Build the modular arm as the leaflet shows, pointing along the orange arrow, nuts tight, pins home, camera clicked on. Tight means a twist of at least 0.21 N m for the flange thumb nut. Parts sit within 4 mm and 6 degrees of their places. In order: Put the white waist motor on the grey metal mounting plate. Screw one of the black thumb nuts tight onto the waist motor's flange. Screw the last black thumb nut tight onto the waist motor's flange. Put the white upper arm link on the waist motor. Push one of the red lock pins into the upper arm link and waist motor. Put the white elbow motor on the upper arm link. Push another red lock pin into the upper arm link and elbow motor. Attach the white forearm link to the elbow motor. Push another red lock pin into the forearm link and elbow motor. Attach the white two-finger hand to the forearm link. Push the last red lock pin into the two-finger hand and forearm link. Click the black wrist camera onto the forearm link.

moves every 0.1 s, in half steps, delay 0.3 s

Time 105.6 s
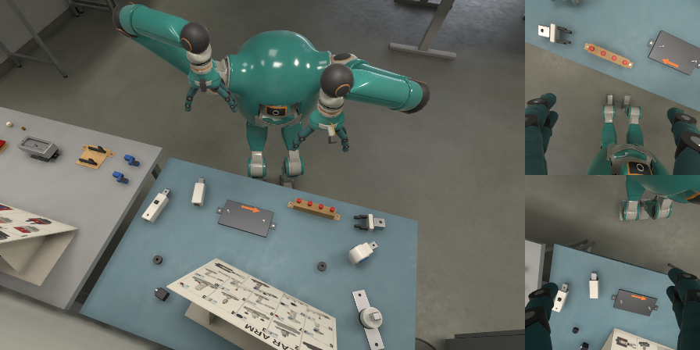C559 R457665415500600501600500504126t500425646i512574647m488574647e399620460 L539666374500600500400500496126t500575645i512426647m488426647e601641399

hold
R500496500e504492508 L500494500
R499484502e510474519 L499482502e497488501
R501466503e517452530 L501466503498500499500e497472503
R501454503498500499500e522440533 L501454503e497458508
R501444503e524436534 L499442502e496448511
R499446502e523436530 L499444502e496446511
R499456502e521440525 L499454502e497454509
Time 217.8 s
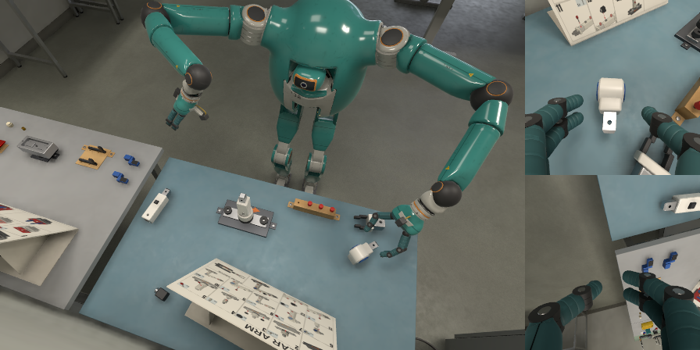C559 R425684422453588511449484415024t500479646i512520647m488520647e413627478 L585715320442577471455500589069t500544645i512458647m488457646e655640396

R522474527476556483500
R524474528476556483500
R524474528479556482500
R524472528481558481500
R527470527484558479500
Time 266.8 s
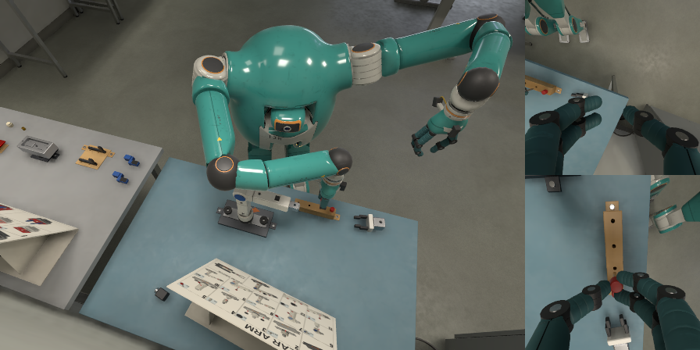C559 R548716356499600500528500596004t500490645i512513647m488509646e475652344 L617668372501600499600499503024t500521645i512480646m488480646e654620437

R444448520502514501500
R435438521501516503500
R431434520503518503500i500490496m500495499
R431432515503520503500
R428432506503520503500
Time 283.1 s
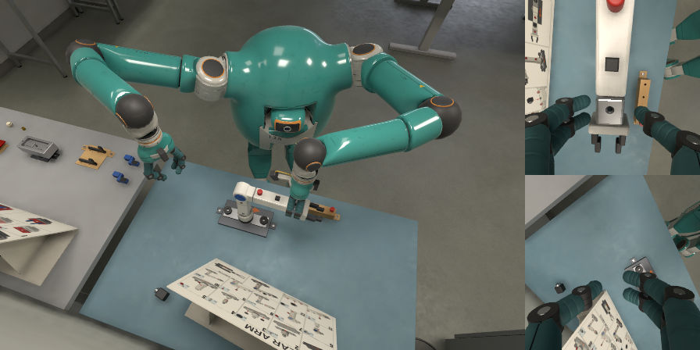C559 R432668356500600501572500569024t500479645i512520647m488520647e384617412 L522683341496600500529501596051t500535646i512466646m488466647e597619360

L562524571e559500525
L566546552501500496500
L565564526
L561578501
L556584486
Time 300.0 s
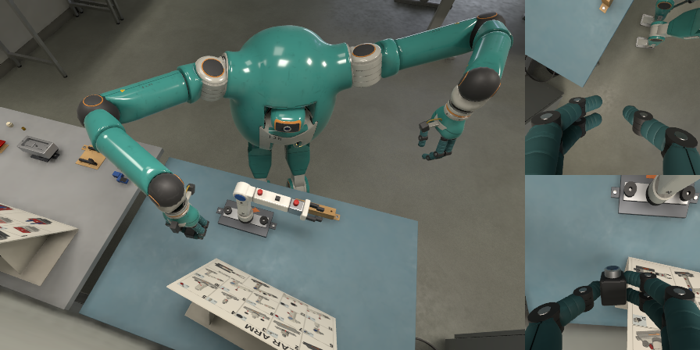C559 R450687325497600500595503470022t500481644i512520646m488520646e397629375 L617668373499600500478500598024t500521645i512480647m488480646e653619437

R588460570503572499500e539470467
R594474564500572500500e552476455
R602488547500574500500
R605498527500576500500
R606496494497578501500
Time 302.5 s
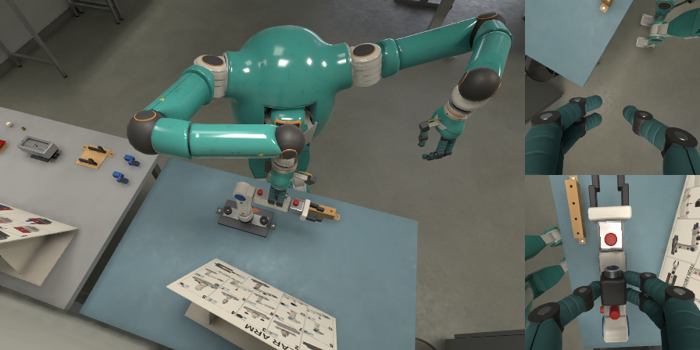C559 R508679344493600501472499404022t500481644i512520646m488520646e438619349 L617668372499600500478500598024t500521645i512480647m488480646e654619437

R500508500
R500510500
R499510502
R499510502
R500508500
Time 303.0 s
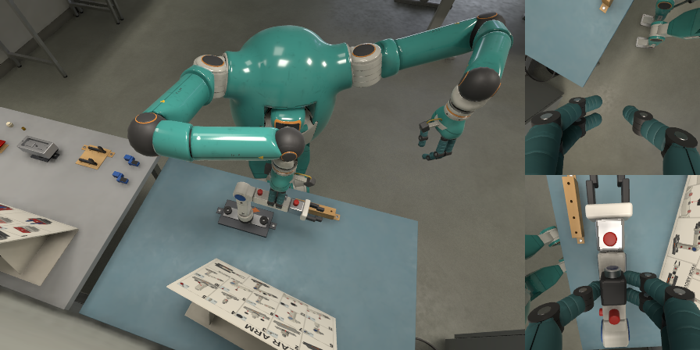C559 R508681344493600501472499404022t500481644i512520646m488520646e438620349 L617668372499600500478500598024t500521645i512480647m488480646e654619437

hold
Rt500527487i500475489m500475489
hold
hold
R498500499
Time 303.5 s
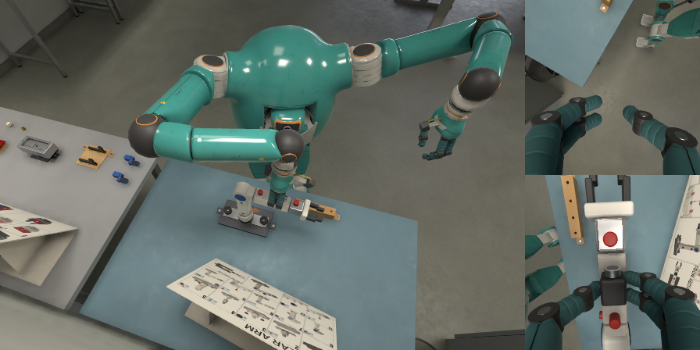C559 R508683344493600500472498404022t500481644i512520646m488520646e438621349 L617668373499600500478500598024t500521645i512480647m488480646e654619437

R498498499
R500496500
R500494500
R500494500
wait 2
Rt500521491i500481493m500481493
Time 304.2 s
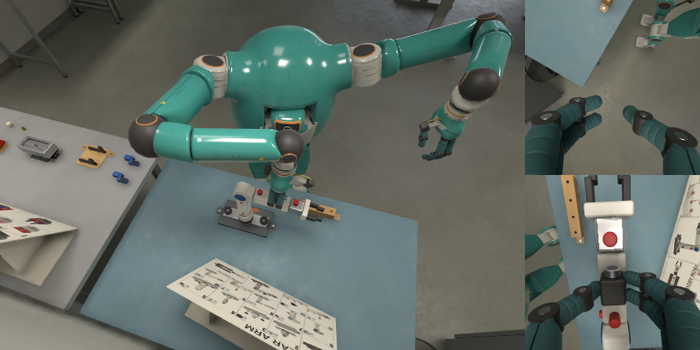C559 R508682344493600501472499404022t500481644i512520646m488519646e437621349 L617668372499600500478500598024t500521645i512480647m488480646e654619437

Rt500507497i500493498m500493498
Rt500499500i500501500m500501500
Rt500498500i500502500m500502500
Rt500498500i500503500m500503500
Rt500497500i500504500m500504500
Rt500492500i500508500m500508500
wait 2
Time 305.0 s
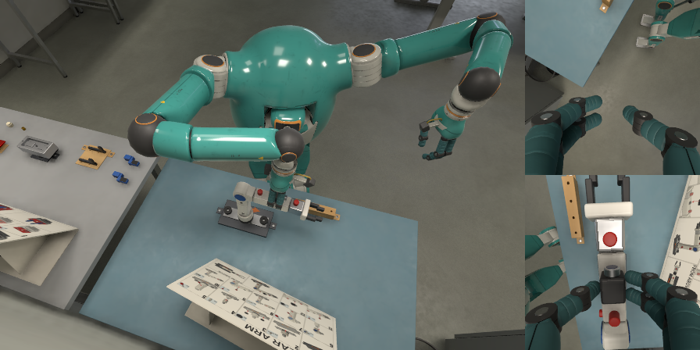C559 R508681344493600500472499404029t500477645i512523646m488523646e437620349 L617668373499600500478500598024t500521645i512480647m488480646e654619437

Rt500497500i500502500
hold
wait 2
R500492500
R502482501
R502470501
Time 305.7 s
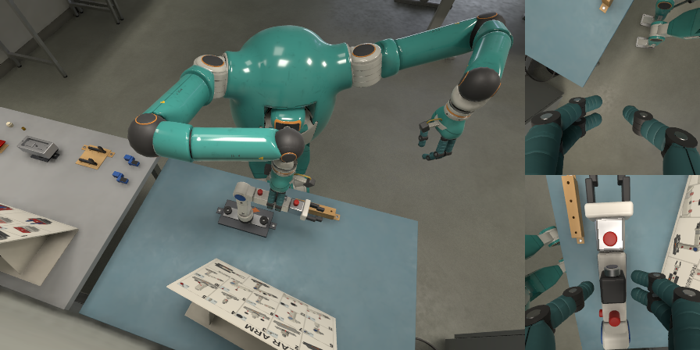C559 R508682344493600501472499404044t500469645i512530647m488530646e437620349 L617668372499600500478500598024t500521645i512480647m488480646e654619437

R503462503
R503448516
R504438529
R505434540e505458515
R504440542e505458517
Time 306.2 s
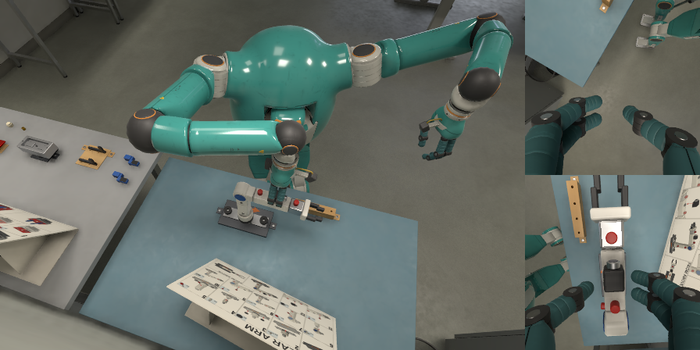C559 R509673345493600500472499404044t500469645i512530647m488530646e438616350 L617668372499600500478500598024t500521645i512480647m488480646e654619437

R502452535
R502464524
R502484513
hold
hold
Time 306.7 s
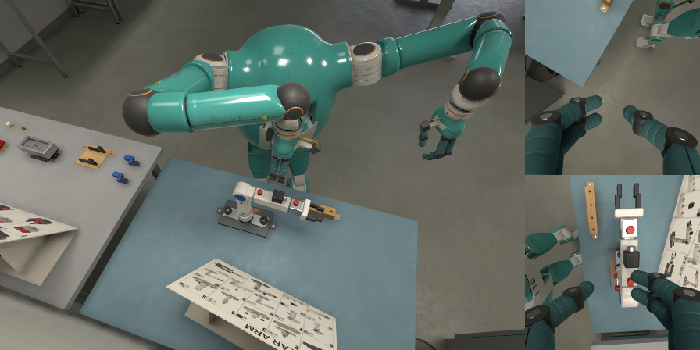C559 R509658354493600500472498404044t500469645i512530647m488530646e439607354 L617668373499600500478500598024t500521645i512480647m488480646e653618437

hold
hold
hold
hold
hold
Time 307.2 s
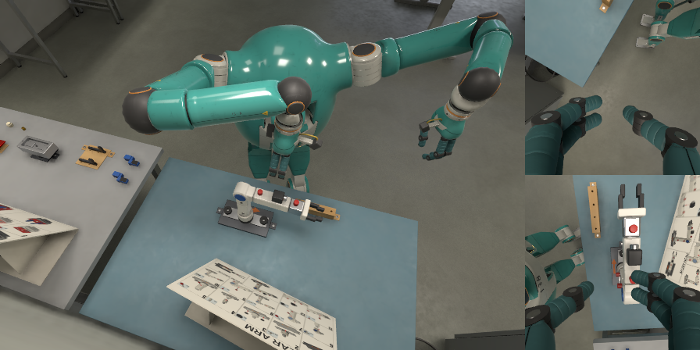C559 R510658355493600500472498404044t500469645i512530647m488530646e439607354 L617668372499600500478500598024t500521645i512480647m488480646e653618437

hold
hold
hold
hold
hold
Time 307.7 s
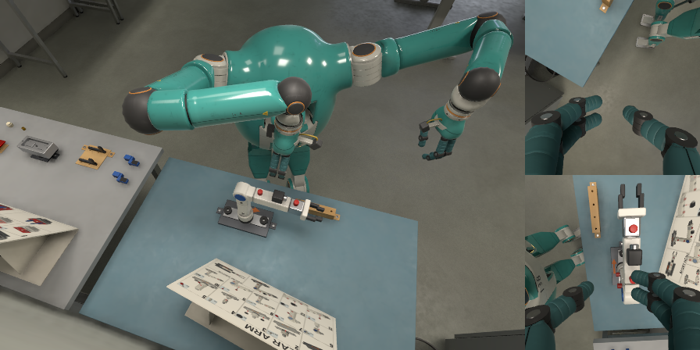C559 R510658355493600500472498404044t500469645i512530647m488530646e439607354 L617668372499600500478500598024t500521645i512480647m488480646e653618437

done
